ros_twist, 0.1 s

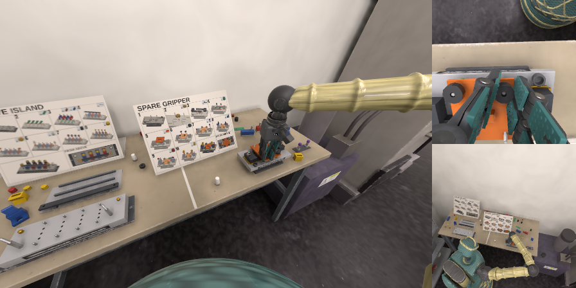R 582 -205 94, 0 0 -100, -11 99 0, 20. Base. Camera 136 0 501, 78 1 -63, 1 -100 0

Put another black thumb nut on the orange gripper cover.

twist: {linear: {x: 0.000, y: 0.000, z: 0.000}, angular: {x: 0.02, y: 0.00, z: -1.97}}
gripper: {position: 0.000}
cmd_vel: {linear: {x: 0.000, y: 0.000}, angular: {z: 0.00}}
